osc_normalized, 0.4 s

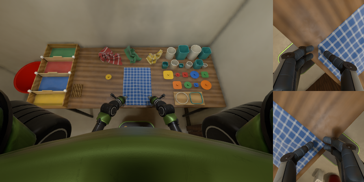R 325 -132 46, 26 0 -97, -72 -67 -19, 25, tips 0 -21 145, 12 20 146, -12 20 146. L 326 115 47, 26 -1 -97, 68 -71 19, 25, tips 0 22 145, 12 -20 147, -12 -20 147. Base. Head 0 69. Camera 86 0 905, 36 0 -93, 0 -100 0

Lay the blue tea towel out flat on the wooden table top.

[-0.003, -0.038, 0.163, 0.000, 0.000, 0.000, 0.61, 0.000, 0.000, 0.000, 0.000, 0.000, 0.000, 0.000, 0.000, 0.000, -0.009, 0.036, 0.164, 0.000, 0.000, 0.000, 0.60, 0.000, 0.000, 0.000, 0.000, 0.000, 0.000, 0.000, 0.000, 0.000, 0.000, 0.000, 0.000, 0.000, 0.000]
